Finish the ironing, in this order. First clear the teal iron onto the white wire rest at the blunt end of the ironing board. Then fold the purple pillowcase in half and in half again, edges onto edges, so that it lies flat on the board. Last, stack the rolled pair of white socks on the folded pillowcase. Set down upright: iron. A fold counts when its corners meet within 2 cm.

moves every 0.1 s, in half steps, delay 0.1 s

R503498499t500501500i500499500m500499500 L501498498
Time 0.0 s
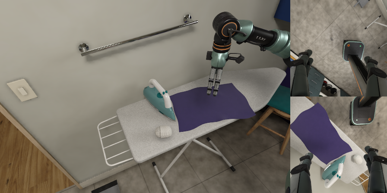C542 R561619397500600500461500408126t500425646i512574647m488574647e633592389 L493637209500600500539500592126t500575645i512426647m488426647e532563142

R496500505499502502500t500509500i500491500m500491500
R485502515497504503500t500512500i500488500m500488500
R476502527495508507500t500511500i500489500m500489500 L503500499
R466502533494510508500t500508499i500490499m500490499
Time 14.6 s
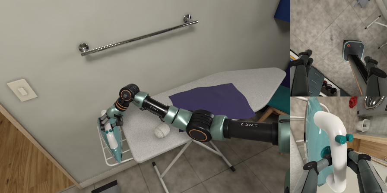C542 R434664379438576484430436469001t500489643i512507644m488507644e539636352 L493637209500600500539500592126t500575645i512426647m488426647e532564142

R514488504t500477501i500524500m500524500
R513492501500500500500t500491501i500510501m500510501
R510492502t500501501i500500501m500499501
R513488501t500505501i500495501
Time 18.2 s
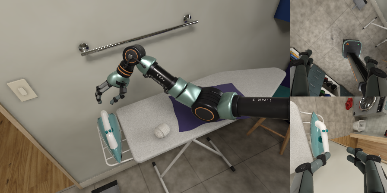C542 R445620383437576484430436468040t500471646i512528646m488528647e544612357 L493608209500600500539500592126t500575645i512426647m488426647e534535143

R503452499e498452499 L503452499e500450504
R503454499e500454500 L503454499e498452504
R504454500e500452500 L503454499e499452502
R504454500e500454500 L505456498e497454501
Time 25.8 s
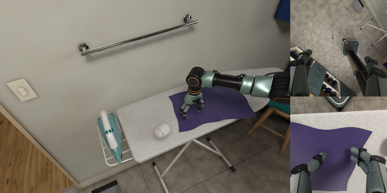C542 R542677404499600500408499462060t500461646i512538646m488538647e609606362 L493572209500600500539500592126t500575645i512426647m488426647e532498142

R503532499
R503518499
hold
hold
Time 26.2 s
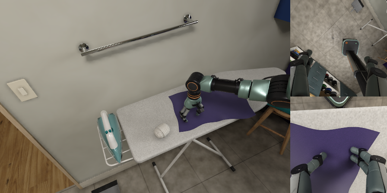C542 R542683404499600500408499462060t500461646i512538646m488538647e607607360 L493572209500600500539500592126t500575645i512426647m488426647e532498142

hold
hold
R501498498
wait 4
R503502499499502502500
R503504499
R503504499
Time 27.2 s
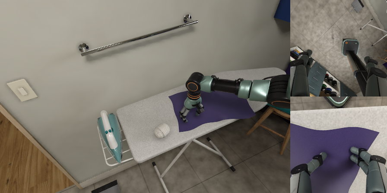C542 R542683403498600500407498463060t500461646i512538646m488538647e607607360 L493572209500600500539500592126t500575645i512426647m488426647e532498142

R501504498
hold
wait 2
R503504497
R505504489498496499500
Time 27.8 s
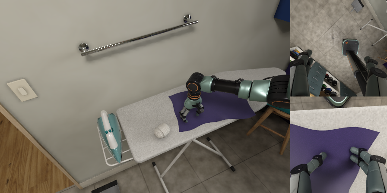C542 R541683403498600500407498463060t500461645i512537646m488538646e607607360 L493572209500600500539500592126t500575645i512426647m488426647e532498142

R506504481498492499500
R507504473498492499500i500501501
R508504471500492500500
R508504471498492499500
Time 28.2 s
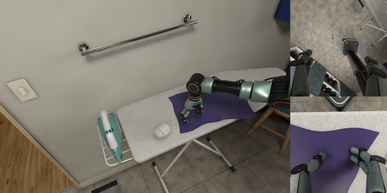C542 R542683402498600500409498459060t500461645i512537646m488537646e608608359 L493572209500600500539500592126t500575645i512426647m488426647e532498142

R508504471498492499500m500501500
R508504471498492499500i500502500
R507504473500492500500
R507504473500492500500m500501500
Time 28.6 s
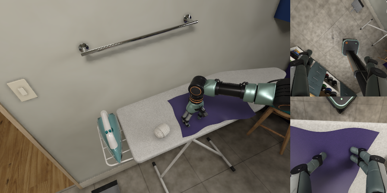C542 R543683396498600499411498454060t500461645i512537647m488538646e611609357 L493572209500600500539500592126t500575645i512426647m488426647e532499142

R508504471498490499500
R508504471498490499500
R507504473498492499500
R507504473498492499500m500502501
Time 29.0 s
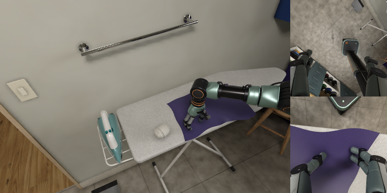C542 R544683391498600499414498448060t500461645i512538647m488538646e614610354 L493572209500600500539500592126t500575645i512426647m488426647e532498142

R509504473498492499500
R509504473498492499500t500501500
R508504475500492500500
R505504483
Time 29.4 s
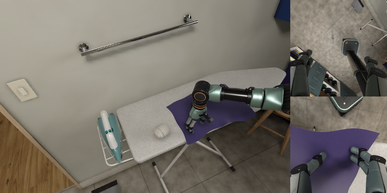C542 R545683387498600499418498444060t500461645i512538647m488538647e616611352 L493572209500600500539500592126t500575645i512426647m488426647e532498142

R505504489
Rm500502500
hold
hold
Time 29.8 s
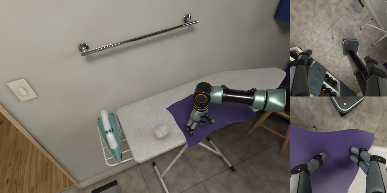C542 R545683385498600500419498442060t500461645i512538647m488538647e617611351 L493572209500600500539500592126t500575645i512426647m488426647e532498142

hold
R500482504
R502468510
R520460530501504498500i500499500
R546466546499508497500t500499500i500499500m500499500
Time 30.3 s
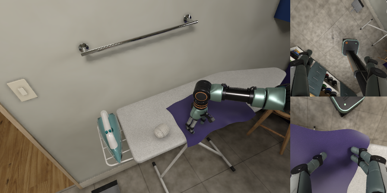C542 R545680386498600499419498442061t500461645i512539647m488539647e617610353 L493572209500600500539500592126t500575645i512426647m488426647e532498142

R570474560498510499500
R583484566500512500500
R587488567500514500500
R585490567501514498500
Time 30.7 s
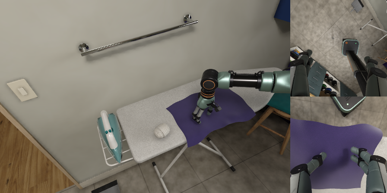C542 R557675397499600499415499447061t500461645i512538647m488539647e628599365 L493572209500600500539500592126t500575645i512426647m488426647e532498142

R583490566501514498500
R583490566500512500500
R585490565500512500500
R585494560500510500500
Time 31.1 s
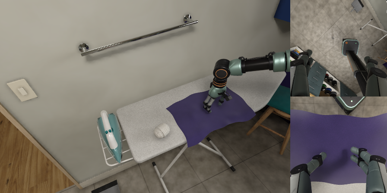C542 R574673412500600499410500456061t500461645i512538647m488538647e637582375 L493572209500600500539500592126t500575645i512426647m488426647e532498142

R588498555500508500500
R588504548500508500500
R585508541
R582512533
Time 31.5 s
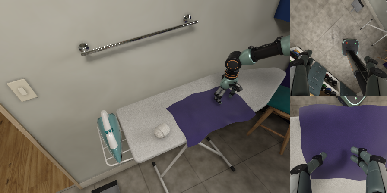C542 R592673424500600499407500462061t500461645i512538647m488538647e641569381 L493572210500600500539500592126t500575645i512426647m488426647e532498142

R579514529500500500500
R573514527
R560512521
R542508514500500500500
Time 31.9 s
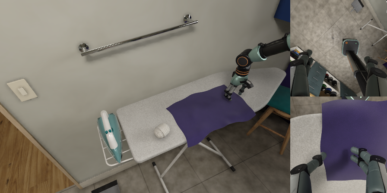C542 R608676431500600499407499463061t500461645i512538647m488538647e642566381 L493572209500600500539500592126t500575645i512426647m488426647e532498142

R524504506
R511500500
hold
hold
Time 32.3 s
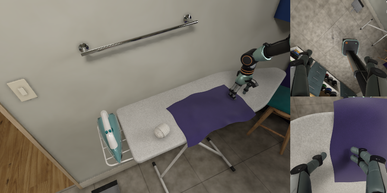C542 R614678433500600499407499463061t500461645i512538647m488538647e643567380 L493572210500600500539500592126t500575645i512426647m488426647e532498142

hold
hold
hold
R499498497
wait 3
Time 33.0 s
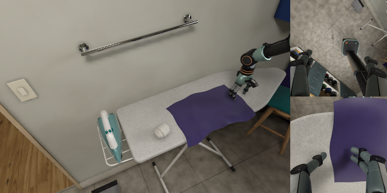C542 R613677433500600499407499463061t500461645i512538647m488538647e643567380 L493572209500600500539500592126t500575645i512426647m488426647e532498142

R504510500501500503500
R506520502
R506524502
R503520503502500501500
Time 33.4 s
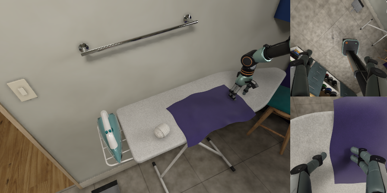C542 R614679433499600499407499463061t500461645i512538647m488538647e643571379 L493572209500600500539500592126t500575645i512426647m488426647e532498142

R503514499
hold
R501498498
hold
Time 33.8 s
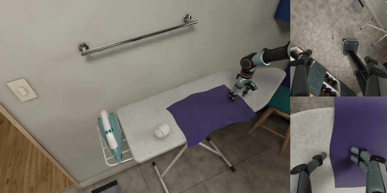C542 R614683434498600499407498463061t500461645i512538647m488538647e642575377 L493572210500600500539500592126t500575645i512426647m488426647e532498142

hold
R501500498
R501502498
R501504498
R503504499
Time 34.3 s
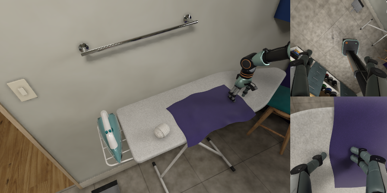C542 R614683434498600499407498463061t500461645i512538647m488538647e641575377 L493572209500600500539500592126t500575645i512426647m488426647e532498142

R503504499
hold
Rt500501500
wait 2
R501504498t500505500i500495500m500495500
R499504497
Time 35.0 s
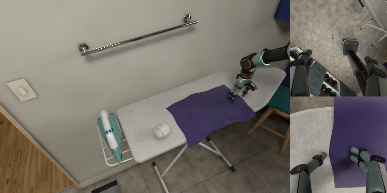C542 R614683434498600500407498463060t500461645i512538647m488538647e641576377 L493572209500600500539500592126t500575645i512426647m488426647e532498142

R497504497t500505500
Rt500505500i500495500m500495500
R499504497t500505500i500495500m500495500
R499504497t500505500i500495500m500495500
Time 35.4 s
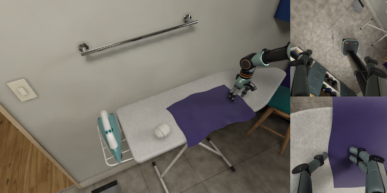C542 R613683433498600500407498463053t500465645i512535647m488535647e641576377 L493572209500600500539500592126t500575645i512426647m488426647e532498142

R499504497t500505500i500495500m500495500
R497504497t500505500i500495500m500495500
Rt500505500i500495500m500495500
R497504497t500505500i500495500m500495500
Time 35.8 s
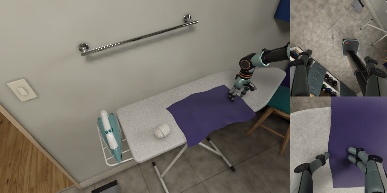C542 R612683433498600500407498463045t500469646i512532647m488532647e641576377 L493572209500600500539500592126t500575645i512426647m488426647e532498142

Rt500505500i500495500m500495500
R499504497t500505500i500495500m500495500
R499504497t500505500i500495500m500495500
R497504497t500505500i500495500m500494500
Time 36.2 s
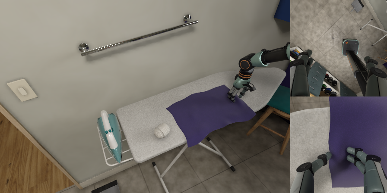C542 R612683433498600500407498463037t500474646i512528647m488528647e641576377 L493572209500600500539500592126t500575645i512426647m488426647e532498142

Rt500505500i500495500
R499504497t500505500i500495500m500494500
R499506497t500506500i500494500m500494500
R499504497t500506500i500494500m500494500
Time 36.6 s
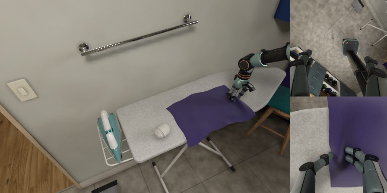C542 R611683432498600500407498463029t500478646i512525647m488525647e641576377 L493572209500600500539500592126t500575645i512426647m488426647e532498142

R499504497t500506500i500494500m500494500
R499504497t500506500i500494500m500494500
R501506498t500506500i500494500m500493500
Rt500506500i500494500m500493500
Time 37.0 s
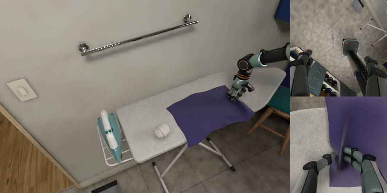C542 R609683432498600500407498463016t500486646i512519647m488519647e641576377 L493572209500600500539500592126t500575645i512426647m488426647e532498142

Rt500505499i500493499m500493499
R506506501t500506500i500493499m500498499
Rt500505500i500493499
Rt500505500i500498499
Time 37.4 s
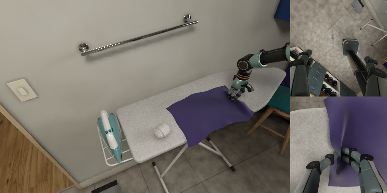C542 R609683432498600500407498463007t500492645i512516647m488516647e641576377 L493572209500600500539500592126t500575645i512426647m488426647e532498142

Rt500501499i500497499m500499500
Rt500504498i500494498m500496499
Rt500507496i500491497m500493498
R502500501500500500500t500509496i500489497m500492498
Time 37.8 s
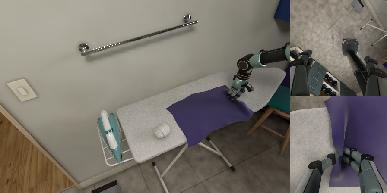C542 R609683432498600499407498463003t500495645i512516647m488514646e641576377 L493572209500600500539500592126t500575645i512426647m488426647e532498142

R503502499t500509495i500489497m500493498
R504502500
R505502498t500509496
R503500497501500498500
